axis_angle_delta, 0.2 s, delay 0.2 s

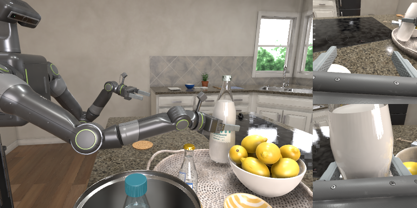R 884 -243 1083, 95 21 -21, 21 -98 0, 81. L 614 182 1126, 88 -42 -21, -43 -90 0, 110. Camera 519 -894 1308, 15 97 -21, 99 -15 0

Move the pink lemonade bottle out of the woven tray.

right position: -0.5 0.3 3.1; rotation: -0.17 -0.56 0.81 0.5; gripper: 7.1
left position: -0.1 0.0 0.1; rotation: -0.48 -0.88 0.04 0.1
